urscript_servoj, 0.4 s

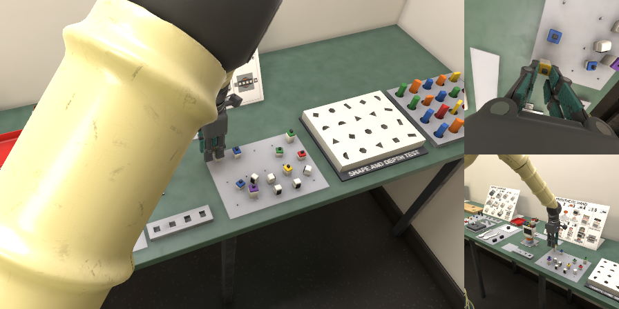R joints 134 31 -1 94 -32 -40 -106, 752 -494 56, 0 0 -100, -95 -31 0, 20. Torso joints 605. Base. Camera 185 -496 751, 62 -5 -78, -6 -100 2
servoj([2.3401, 0.5329, -0.0122, 1.6398, -0.5631, -0.7059, -1.8482])
rq_move(209)
set_torso([0.605])
set_base([0.000, 0.000, 0.0000])

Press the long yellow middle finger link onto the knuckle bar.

servoj([2.4787, 0.5113, -0.0195, 1.6714, -0.5428, -0.8151, -1.8421])
rq_move(227)
set_base([0.000, 0.000, 0.0003])
